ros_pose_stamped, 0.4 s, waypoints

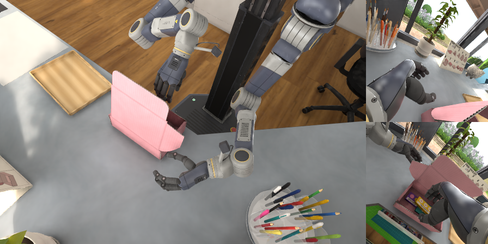R 422 -7 936, 7 4 -100, 98 20 8, 49, tips 15 15 124, 21 78 125, 4 78 125, -13 79 121, -27 81 109. L 620 141 893, 17 -92 -34, -98 -18 1, 57, tips 15 -11 124, 21 -82 125, 4 -83 126, -12 -82 121, -28 -84 109. Base. Camera 807 282 1554, -45 -26 -86, -65 75 11
right_pose: {position: {x: 0.4219, y: -0.0073, z: 0.9358}, orientation: {x: 0.632, y: 0.774, z: 0.037, w: 0.016}}
right_gripper: {position: 0.0485}
right_thumb: {thumb_x: 0.0145, thumb_y: 0.0149, thumb_z: 0.1244}
right_index: {index_x: 0.0210, index_y: 0.0783, index_z: 0.1252}
right_middle: {middle_x: 0.0039, middle_y: 0.0785, middle_z: 0.1252}
right_ring: {ring_x: -0.0128, ring_y: 0.0787, ring_z: 0.1214}
right_little: {little_x: -0.0273, little_y: 0.0810, little_z: 0.1089}
left_pose: {position: {x: 0.6199, y: 0.1409, z: 0.8934}, orientation: {x: 0.631, y: -0.522, z: 0.439, w: 0.369}}
left_gripper: {position: 0.0567}
left_thumb: {thumb_x: 0.0145, thumb_y: -0.0108, thumb_z: 0.1244}
left_index: {index_x: 0.0211, index_y: -0.0823, index_z: 0.1253}
left_middle: {middle_x: 0.0039, middle_y: -0.0828, middle_z: 0.1257}
left_ring: {ring_x: -0.0124, ring_y: -0.0823, ring_z: 0.1211}
left_little: {little_x: -0.0279, little_y: -0.0844, little_z: 0.1094}
base: {forward: 0.0000, left: 0.0000, turn_left: 0.000}

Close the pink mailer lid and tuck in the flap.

right_pose: {position: {x: 0.4658, y: -0.0093, z: 1.0373}, orientation: {x: 0.645, y: 0.734, z: 0.160, w: 0.142}}
right_gripper: {position: 0.0487}
right_thumb: {thumb_x: 0.0146, thumb_y: 0.0145, thumb_z: 0.1244}
right_index: {index_x: 0.0210, index_y: 0.0781, index_z: 0.1252}
right_middle: {middle_x: 0.0039, middle_y: 0.0784, middle_z: 0.1253}
right_ring: {ring_x: -0.0127, ring_y: 0.0780, ring_z: 0.1213}
left_pose: {position: {x: 0.6202, y: 0.1409, z: 0.8928}, orientation: {x: 0.631, y: -0.522, z: 0.439, w: 0.369}}
left_gripper: {position: 0.0564}
left_thumb: {thumb_x: 0.0144, thumb_y: -0.0111, thumb_z: 0.1244}
left_index: {index_x: 0.0211, index_y: -0.0824, index_z: 0.1253}
left_middle: {middle_x: 0.0038, middle_y: -0.0826, middle_z: 0.1257}
left_ring: {ring_x: -0.0124, ring_y: -0.0825, ring_z: 0.1212}
left_little: {little_x: -0.0279, little_y: -0.0842, little_z: 0.1094}
base: {forward: -0.0001, left: 0.0001, turn_left: 0.000}
